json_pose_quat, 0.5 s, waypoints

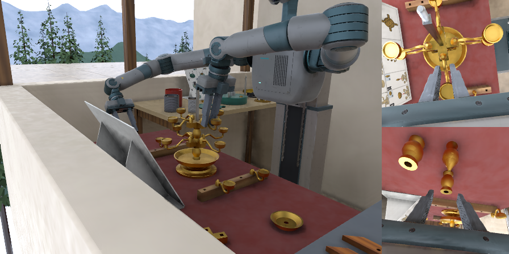R 624 -397 72, 0 70 -71, -100 0 0, 56. L 536 66 202, 1 -24 -97, -100 1 -1, 22. Base. Camera 1184 852 463, -57 -78 -26, -81 59 1
{"right": {"position": [0.624, -0.397, 0.072], "rotation": [0.269, -0.656, 0.652, 0.269], "gripper": 0.056}, "left": {"position": [0.536, 0.066, 0.202], "rotation": [0.083, 0.697, -0.707, 0.091], "gripper": 0.022}, "base": [0.000, 0.000, 0.000]}

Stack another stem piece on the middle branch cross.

{"right": {"position": [0.624, -0.396, 0.039], "rotation": [0.271, -0.651, 0.655, 0.272]}, "left": {"position": [0.537, 0.071, 0.215]}}
